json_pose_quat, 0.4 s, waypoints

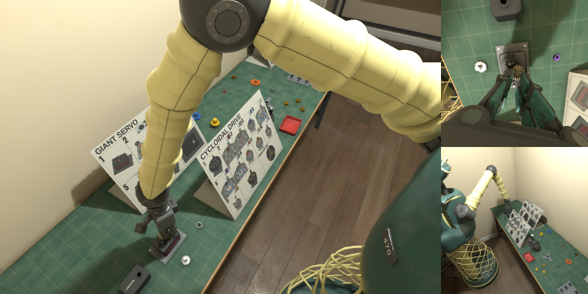R 705 -96 82, 0 0 -100, 69 -73 0, 16. Base. Camera 468 231 880, 12 -66 -74, -98 -17 -1
{"arm": {"position": [0.705, -0.096, 0.082], "rotation": [0.001, -0.929, -0.369, 0.000], "gripper": 0.016}, "base": [0.000, 0.000, 0.000]}

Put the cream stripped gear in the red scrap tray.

{"arm": {"position": [0.705, -0.096, 0.088], "rotation": [-0.002, -0.930, -0.368, 0.000], "gripper": 0.000}}
